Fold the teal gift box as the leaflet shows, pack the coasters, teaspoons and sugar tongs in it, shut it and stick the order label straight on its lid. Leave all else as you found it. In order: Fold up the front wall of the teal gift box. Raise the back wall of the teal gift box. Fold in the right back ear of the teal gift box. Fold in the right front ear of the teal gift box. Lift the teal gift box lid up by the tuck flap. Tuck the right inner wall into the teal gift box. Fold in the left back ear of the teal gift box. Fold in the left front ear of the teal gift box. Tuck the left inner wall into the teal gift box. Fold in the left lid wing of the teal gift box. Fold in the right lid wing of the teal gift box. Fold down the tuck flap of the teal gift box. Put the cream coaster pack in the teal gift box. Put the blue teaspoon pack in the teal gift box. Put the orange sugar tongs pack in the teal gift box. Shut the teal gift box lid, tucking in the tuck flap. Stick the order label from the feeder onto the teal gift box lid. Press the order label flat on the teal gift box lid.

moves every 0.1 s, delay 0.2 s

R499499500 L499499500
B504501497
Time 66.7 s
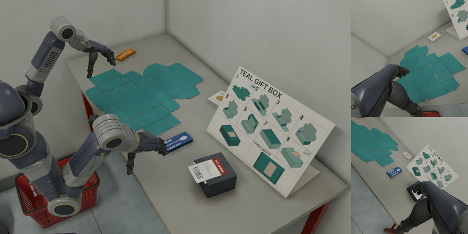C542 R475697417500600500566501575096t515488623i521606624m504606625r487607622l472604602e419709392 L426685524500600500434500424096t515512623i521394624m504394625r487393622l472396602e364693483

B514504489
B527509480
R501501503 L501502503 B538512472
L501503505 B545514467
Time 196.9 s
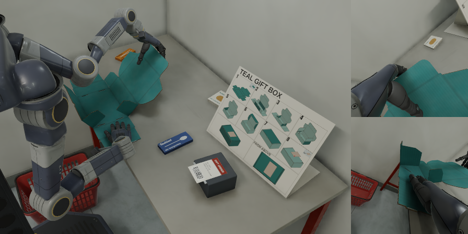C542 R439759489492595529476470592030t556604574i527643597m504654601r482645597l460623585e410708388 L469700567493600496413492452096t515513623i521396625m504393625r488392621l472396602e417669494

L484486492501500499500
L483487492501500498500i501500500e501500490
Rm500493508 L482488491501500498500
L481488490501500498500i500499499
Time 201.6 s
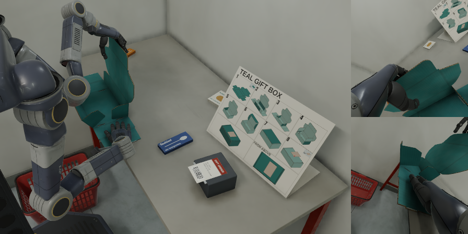C542 R439759489493595529476470592030t556604574i527643597m505653602r482645597l460623585e410708388 L435683550505600503413505451064t515490625i521401626m504422625r488422621l473409609e412678478

Ri500500499m499491509 Lt500497500m500505500l499496499
Ri500501499r500500501 Lt500497500m500505500
Ri500500499 Lt500496500m500501500
Ri500499501 Lm500499500
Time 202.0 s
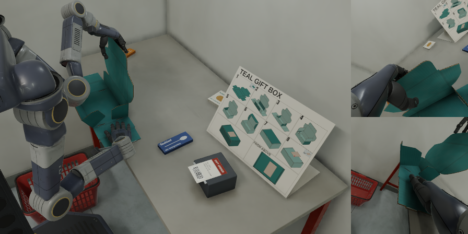C542 R440759489493595529476470592030t556604574i527644597m504654602r482645597l460623585e410708388 L435683550505600503413505451057t515486625i521401626m504427626r488420621l473411609e412678478

Ri500499501 Lt500496500
Rm499490510r500499501 Lt500497500
Lt500497500
Lt500497500
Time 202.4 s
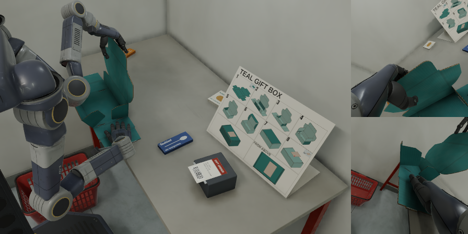C542 R439759489493595529476470592030t556604574i527644596m504654602r482645598l460623585e410708388 L435683550505600503413505451053t515481625i521401626m504427626r488420621l472410609e412678478

Rr500500499 Lt500497500
Rr500501499 Lt500497500
Rr500500499 Lt500497500
Lt500497500
Rr500499501 Lt500497500
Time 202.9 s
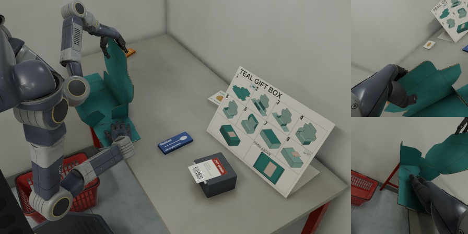C542 R439759489493595529476470592030t556604574i527644597m504654602r482645597l460623585e410708388 L435683550505600503413505451049t515477625i521401626m504427626r488420621l472410609e412678478

Lt500497500
Lt500497500
Lt500497500
Lt500497500
Lt499497500
Lt499497500
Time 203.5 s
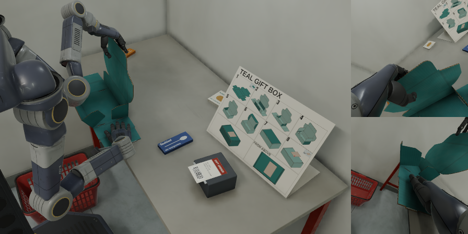C542 R439759489493595529476470592030t556604574i527644597m504654602r482645597l460623585e410708388 L435683550505600503413505451044t516473625i521401626m504427626r488420621l472410609e412678478

Lt500497500
Lt500497500
hold
Rm499490509 Lt500498500
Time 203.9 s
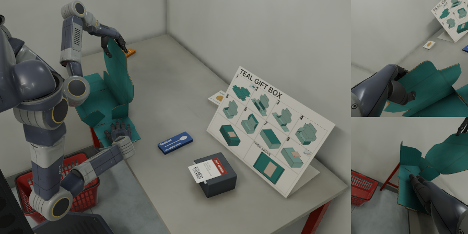C542 R439759489493595529476470592030t556604574i527644597m504654602r482645597l460623585e410708388 L435683550505600503413505451041t515469625i521400626m504427626r488420621l472410609e412678478

Lt500497500
Lt500497500
Rm499489510 Lt500497500
Rm499490510 Lt500497500
Lt500497500
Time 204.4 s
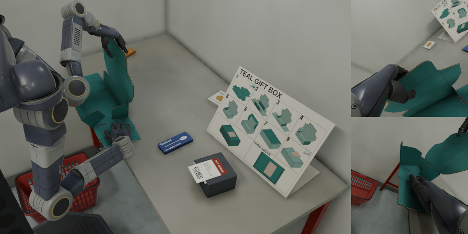C542 R439759489493595529476470592030t556604574i527644597m504653601r482645597l460623585e410708388 L435683550505600503413505451037t515465625i521400626m504427626r488420621l472410609e412678478

Lt500497500
Lt500497500
Rm499490511 Lt500497500
Lt500497500
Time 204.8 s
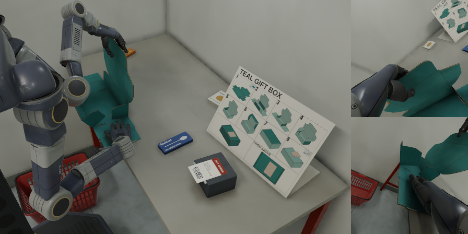C542 R439759489493595529476470592030t556604574i527644597m504653601r482645597l460623585e410708388 L435683550505600503413505451033t515462625i521400626m504427626r488420621l472410609e412678478

Rm499489511 Lt500496500
Lt501488496i500502501m500504499r500497500
Lt503474487i500511502m500508497l500501500
R499505498 Lt505464477i500521503m500512496l500502501
